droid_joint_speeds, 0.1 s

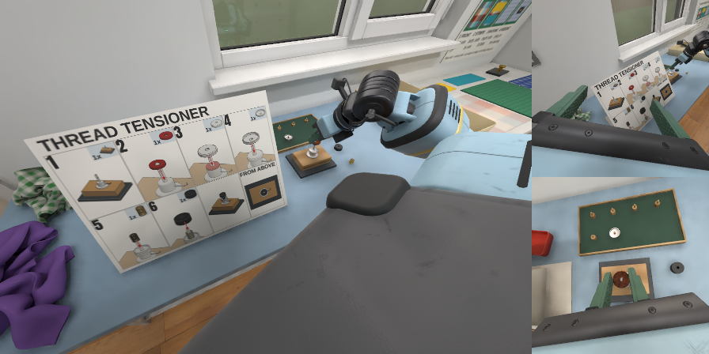R joints 10 66 36 136 -121 88 40, 425 -460 866, 54 -12 -83, -21 -98 0, 28. L joints 89 56 -15 143 -97 64 3, 422 147 1109, 58 -76 -28, -79 -47 -38, 110. Torso joints 305. Base. Head -42 50. Camera 202 -52 1201, 48 -43 -76, -67 -74 0

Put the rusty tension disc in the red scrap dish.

[0.16, 0.19, 0.11, -0.04, 0.28, 0.12, 0.02, 0.83, 0.00, 0.00, 0.00, 0.00, 0.00, 0.00, 0.00, 0.00, 0.000, 0.000, 0.000, 0.00, 0.00, 0.00]
